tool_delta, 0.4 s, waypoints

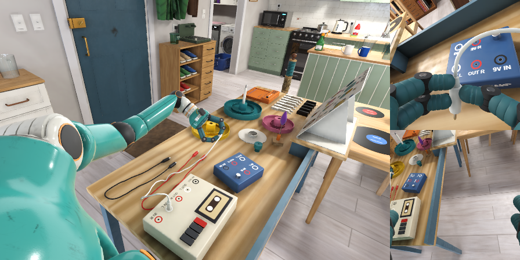R 251 174 35, 34 59 73, 81 22 -55, 126, tips 0 -75 146, 12 74 147, -12 74 147. L 122 478 735, 78 49 -40, -63 51 -59, 5, tips 0 13 129, 12 -8 130, -12 -10 130. Base. Camera 607, 2 52 85, 100 -4 0

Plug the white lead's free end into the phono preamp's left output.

R500500499500500500500 L527474541522525466495t500485490i500512493m500513493 B500500500
